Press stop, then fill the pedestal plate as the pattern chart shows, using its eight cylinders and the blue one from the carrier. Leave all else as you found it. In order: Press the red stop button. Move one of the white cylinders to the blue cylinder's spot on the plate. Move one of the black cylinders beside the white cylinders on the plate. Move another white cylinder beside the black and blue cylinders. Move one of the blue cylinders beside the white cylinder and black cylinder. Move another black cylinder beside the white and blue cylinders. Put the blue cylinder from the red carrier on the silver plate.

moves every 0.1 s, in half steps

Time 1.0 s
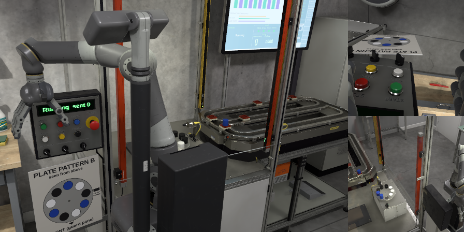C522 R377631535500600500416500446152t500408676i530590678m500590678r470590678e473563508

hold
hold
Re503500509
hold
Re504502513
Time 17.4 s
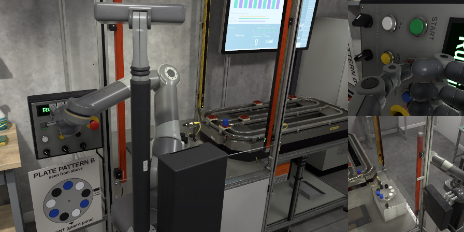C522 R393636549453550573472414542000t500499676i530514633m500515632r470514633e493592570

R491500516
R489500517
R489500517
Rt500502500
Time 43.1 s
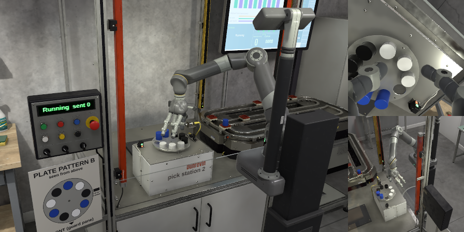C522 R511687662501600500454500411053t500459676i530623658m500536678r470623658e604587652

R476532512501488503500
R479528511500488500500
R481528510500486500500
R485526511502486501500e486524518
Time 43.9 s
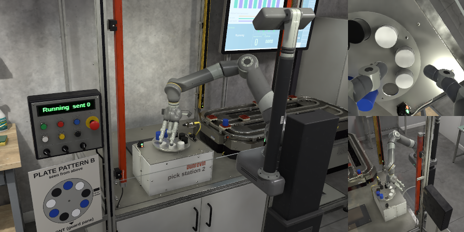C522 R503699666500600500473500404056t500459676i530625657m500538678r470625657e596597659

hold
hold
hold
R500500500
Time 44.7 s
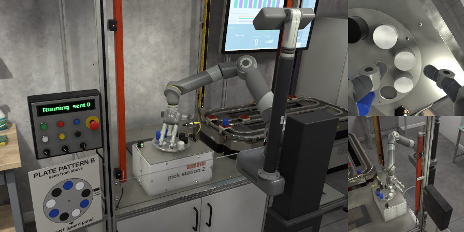C522 R503703666500600500474500403056t500459676i530625657m500538678r470625657e595598660

R500532500
R502530501
R499528502
R499524502
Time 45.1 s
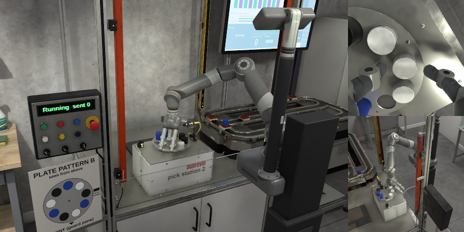C522 R503710666500600500474500403056t500459676i530625657m500538678r470625657e593601662

R499516502
R500506500
hold
hold
R500500500
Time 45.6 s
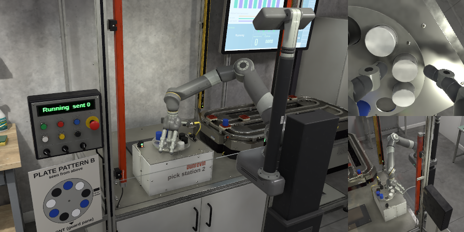C522 R503711667500600500474500403056t500459676i530625657m500538678r470625657e593602662

Rt500509500m500492500
Rt500512500m500489500
Rt500512500m500489500
Rt500504499i500499501m500496499r500499501
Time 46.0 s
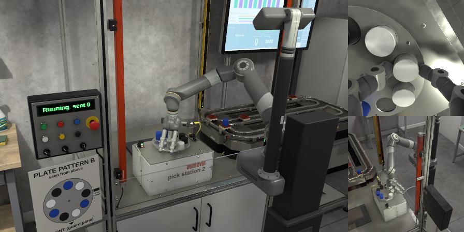C522 R503711667500600500474500403038t500468676i530625657m500529678r470625657e593602662

Rt500506498i500494505m500491498r500494505
Rt500509497i500493506m500486496r500493506
Ri500492506r500492506
Rt500510497i500492506m500486496r500492506
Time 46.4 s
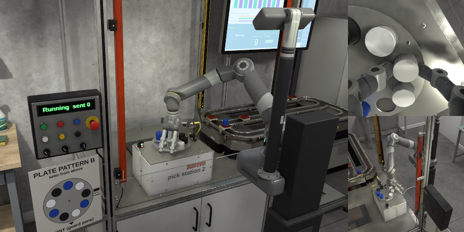C522 R503711667500600500474500403035t500469676i530617663m500527677r470617663e593602662

Ri500492506r500492506
Ri500492505r500492505
Ri500492505r500492505
R500488500i500492505r500492505
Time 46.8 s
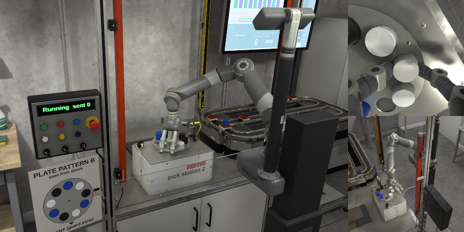C522 R503711667500600500474500403035t500470675i530607670m500527677r470607670e593602662

R500470500i500492505r500492505
R499460502i500492505r500492505
R499462502
R497470503500504500500e506492496
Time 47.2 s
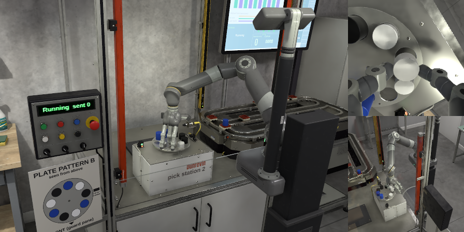C522 R502703667500600500474500403034t500470675i530599675m500527677r470599675e594598660

R492478503500514500500t500508499m500488497e501498498
R488486508500522500500t500505499m500493498
R480492514500526500500t500504499i500501499r500501499
R474498518500528500500t500505499m500492498
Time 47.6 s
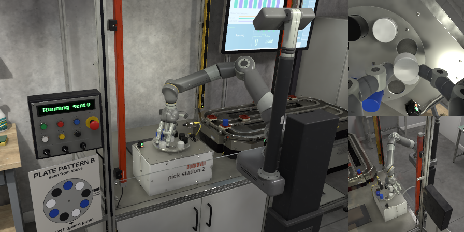C522 R499700669500600500458500409035t500470676i530598675m500528678r470598675e593599659

R470500521500528500500t500506498i500500499m500490497r500500499
R467500524500528500500t500507498i500498501m500488497r500498501
R463500524500528500500t500508498i500497501m500487496r500497501
R462502526500528500500t500509498i500497501m500486496r500497501
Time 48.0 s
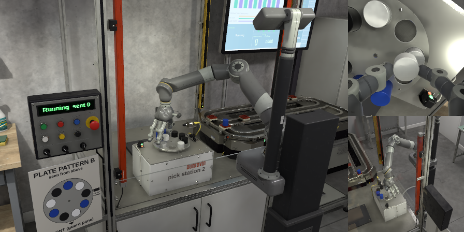C522 R491700674500600499439500421034t500470676i530596676m500527678r470596676e586603659

R464500527502528501500
R467500524502528501500
R470498521502528501500
R475500516500528500500
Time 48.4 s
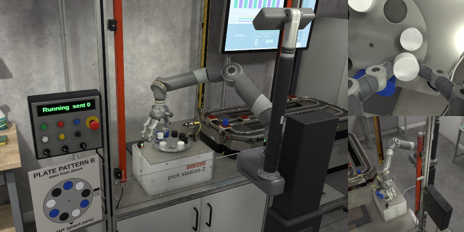C522 R485700679500600500425500434034t500470676i530595676m500527678r470595676e578607658

R480506514500528500500
R486510509502524501500
R494516504502516501500
R497522501e501514509
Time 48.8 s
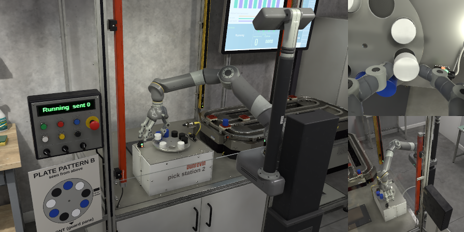C522 R482703681501600500414501449034t500470676i530595676m500527678r470595676e574610657

R500526500499502502500t500507498m500488497
R502522501i500499501m500490497r500499501
Rt500503499i500501500m500494498r500501500
Ri500503499r500503499
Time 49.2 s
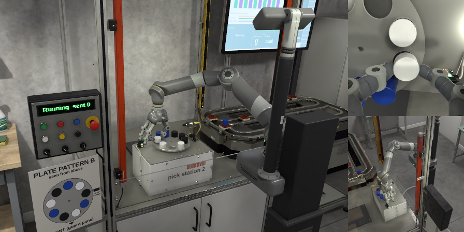C522 R482707681500600500414500449035t500470676i530595676m500528678r470595676e575613659

Ri500505498r500505498
R500500500t500504499i500505497r500505497
Rm500494499r500507497
Rr500507496
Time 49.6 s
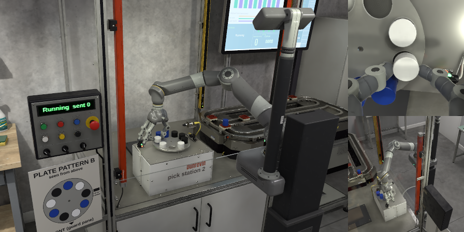C522 R482707681500600500414500449035t500469676i530600673m500528678r470603673e575613659

Rr500507496
Rr500506496
Rr500506496
Rr500506496
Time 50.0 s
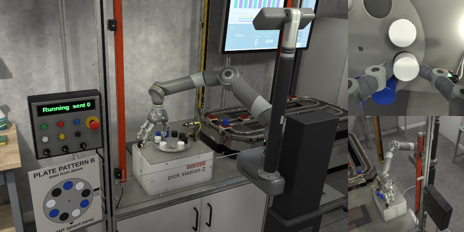C522 R482707681500600500414500449035t500469676i530601673m500528678r470609669e575613659

Rr500506496
Rr500506496
hold
hold
R500502504
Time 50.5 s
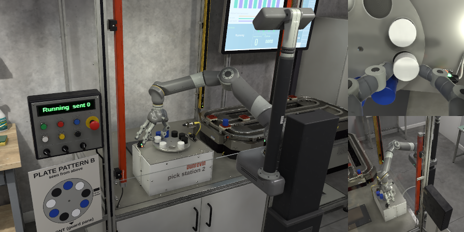C522 R482707681500600500414500449035t500469676i530601673m500528678r470616664e575613659

R502506507
R502508505
R501510503
R500510500
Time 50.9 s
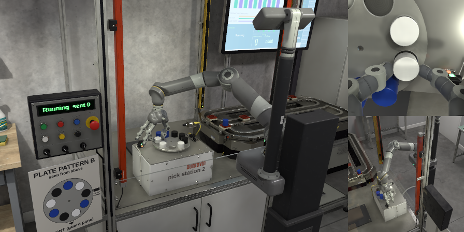C522 R482709682500600500414500449035t500469676i530601673m500528678r470616664e575614660

R500510500
R500508500
R500506500
hold
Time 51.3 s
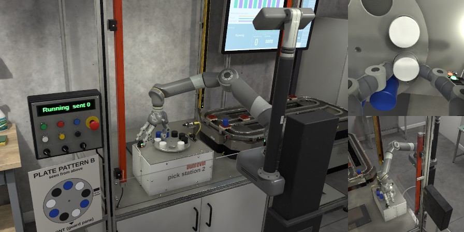C522 R482711682500600500414500449035t500469676i530601673m500528678r470616664e574615660

hold
hold
Rt500493500i500507496m500504500r500506495
hold
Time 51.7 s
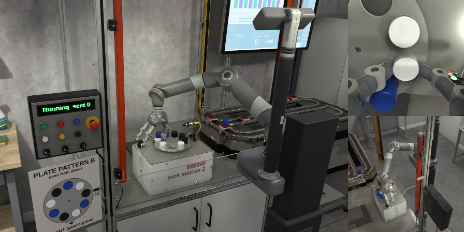C522 R482711682500600500414500449039t500467676i530604671m500529678r470619662e574615660

Rm500503499r500506495
Rt500493500i500506496m500504500r500504497
Ri500506496m500505500
Rt500497500i500506496m500506501r500501499
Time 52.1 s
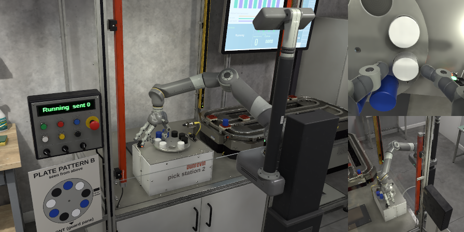C522 R482711682500600500414500449049t500460676i530610667m500533678r470624657e574615660

Ri500506496m500505500r500502498
Ri500506496
Ri500505496m500502500r500502498
Ri500504497r500502498
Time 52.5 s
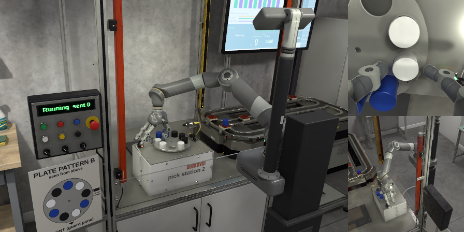C522 R482711682500600500414500449055t500460676i530617662m500538678r470623659e574615660

Ri500503498
hold
R500496500i500505496r500503497
R502478501i500505496
R502458501
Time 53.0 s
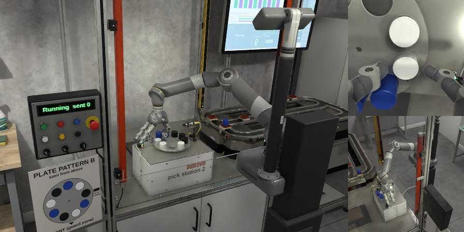C522 R482709682500600500414500449055t500460676i530623658m500538678r470623659e575614660

R501452498
R501458498
R503466503501494498500
R510472508501486498500
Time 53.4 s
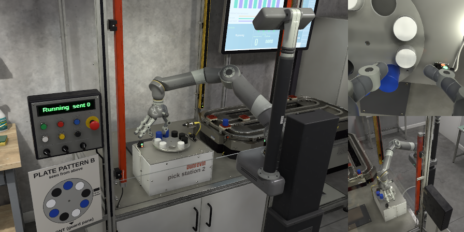C522 R482701682500600500414500449055t500460676i530625657m500538678r470622659e576609657

R516482515500480500500
R524490522500476500500
R528496528500474500500
R533500532500474500500e527502519
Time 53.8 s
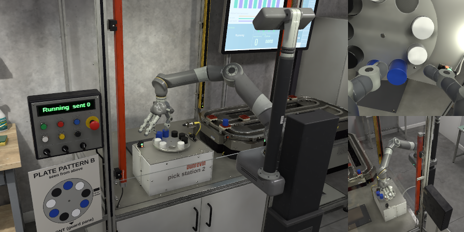C522 R487697687500600500426500433055t500460676i530625657m500538678r470622659e580607659

R538500536500476500500
R541500539500476500500
R541498539500474500500
R541500537498474499500
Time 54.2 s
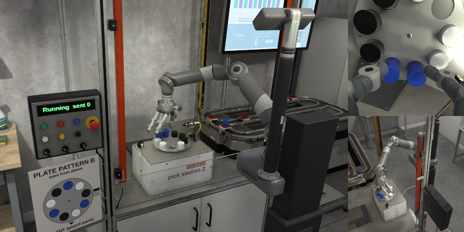C522 R495697695500600500440500420055t500460676i530625657m500538678r470622659e587607663

R538500536498474499500
R536498535500474500500
R531500531501476498500
R527502525501476498500
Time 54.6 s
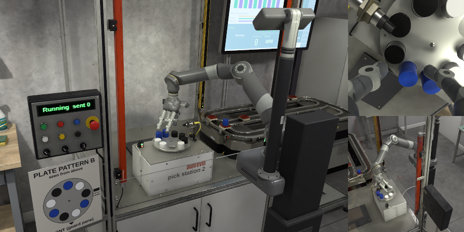C522 R503697703500600500457500409055t500460676i530625657m500538678r470622659e592606665

R520506521500474500500
R516506515500476500500
R510508508500484500500
R501512503500492500500
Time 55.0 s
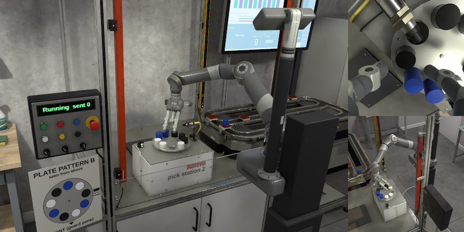C522 R507698706500600500474500404055t500460676i530625657m500538678r470622659e595607667

R499514502e501510509
R500514500e502510507
R500508500e501504503
hold
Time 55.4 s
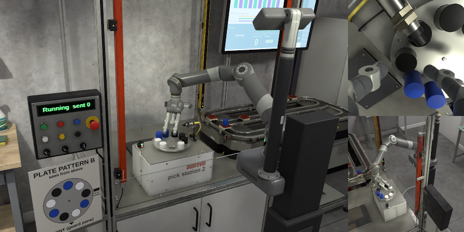C522 R507701706500600500475500403055t500460676i530625657m500538678r470622659e595609668

hold
hold
R500508500
R500514500
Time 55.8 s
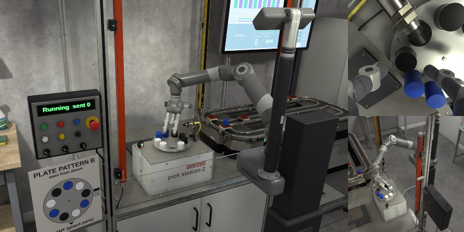C522 R507702706500600500475500403055t500460676i530625657m500538678r470622659e595609668

R500520500
R500522500
R501522498
R499522497
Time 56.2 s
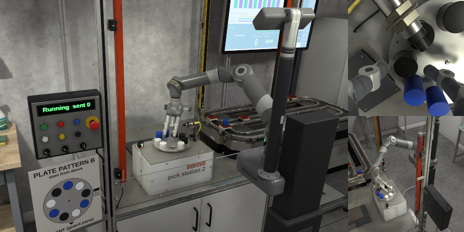C522 R506706706500600500474500403055t500460676i530625657m500538678r470622659e594611669

R500520500
R500516500
R500510500
hold
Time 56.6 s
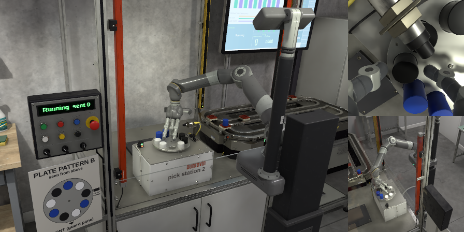C522 R506710706500600500474500403055t500460676i530625657m500538678r470622659e594612670

hold
hold
R503498499t500508500m500492500r500502498
Rt500512500m500488500
Rt500512500m500489500
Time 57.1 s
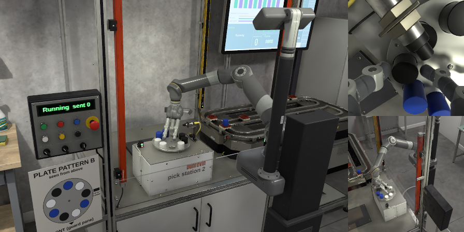C522 R507710706500600500475500403040t500467676i530625657m500530678r470622660e594612670

Rt500503499i500498501m500496499
Rt500505498i500493506m500491497r500499500
Rt500508497i500493506m500486495r500495504
Rt500509498i500492506r500493506
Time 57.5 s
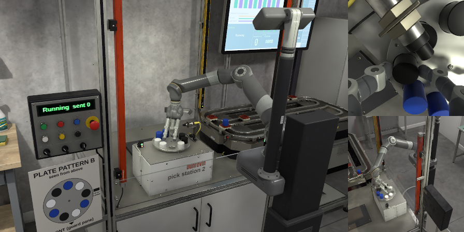C522 R507710706500600500474500403035t500469675i530619662m500528677r470615665e594612670

Rt500509498i500492506m500487497r500494504
Ri500492506r500496503
Ri500492505r500496503
Ri500492505r500494504
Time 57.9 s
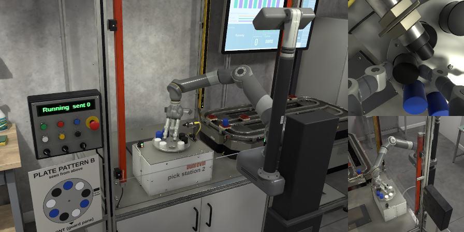C522 R507710706500600500475500403035t500470675i530610668m500528678r470611668e594612670

R500492500i500492505r500497502
R500480500i500492505
R500474500i500492504r500499500
R500474500i500493503
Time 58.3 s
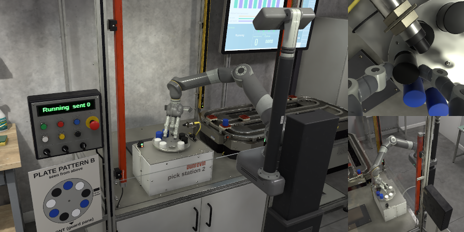C522 R507706706500600500474500403035t500470675i530599674m500528678r470606671e594611669

R498478495i500495502r500498501
R494484487500498500500i500496502r500495503
R490490475500496500500
R488494463e498494495
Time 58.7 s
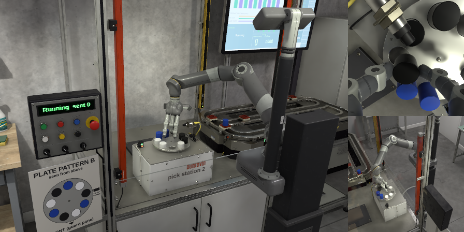C522 R505703702500600500476500403035t500470675i530595676m500528678r470602674e594608667

R486496454501498498500e498492493
R485498445500496500500
R484498436500496500500
R488498431500496500500
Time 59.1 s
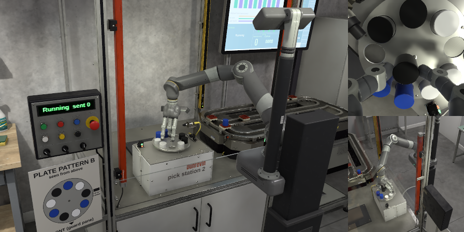C522 R501702689500600500479500402035t500470675i530594677m500528678r470601674e593606665

R493500429
R501500432500498500500
R505500438498496499500
R507498443
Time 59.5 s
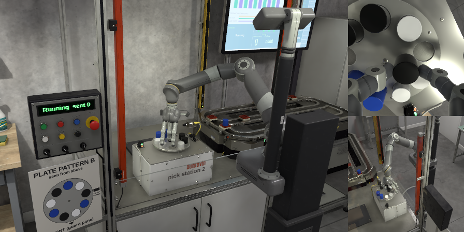C522 R501703674500600500481500402035t500470675i530594677m500528678r470601674e594601662

R508500452500496500500e510488495
R508502462
R508506475497498501500
R505512487
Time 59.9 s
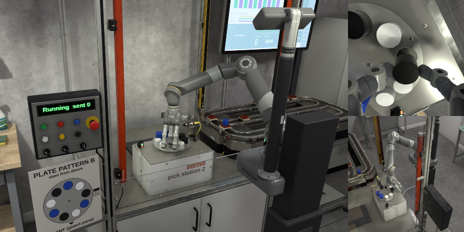C522 R503704667500600500483500402035t500470675i530594677m500528678r470601674e595599661

R503516497500498500500
R500518500
R499514497
hold
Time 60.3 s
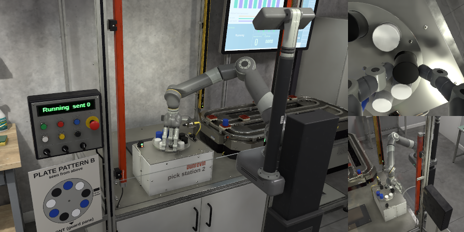C522 R503707667500600500484500401035t500470675i530594677m500528678r470601674e595600662

hold
hold
R502502501
R504504501
R502504501
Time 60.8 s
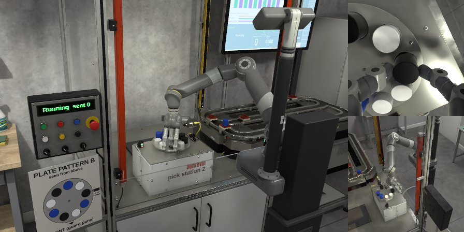C522 R503707667500600500484500401035t500470675i530594677m500528678r470601674e595600662

R500506500
R499508502
R501508503
hold
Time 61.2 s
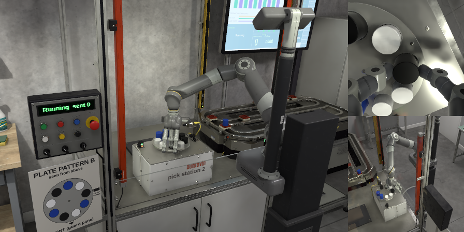C522 R503709667500600500484500401035t500470675i530594677m500528678r470601674e594601662

R500504500
hold
hold
Rt500506499m500489497
Rt500502499m500496499
